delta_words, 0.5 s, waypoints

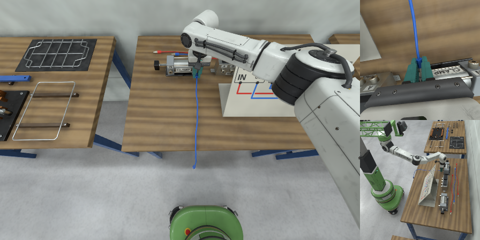R 83 522 446, -1 100 -6, -100 -1 -1, 14. Base. Head 0 69. Camera 1434, 0 93 36, 100 0 0

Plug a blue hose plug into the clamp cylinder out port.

R right 1 up 2 away 7 tipnear 1 close 13 B500500500
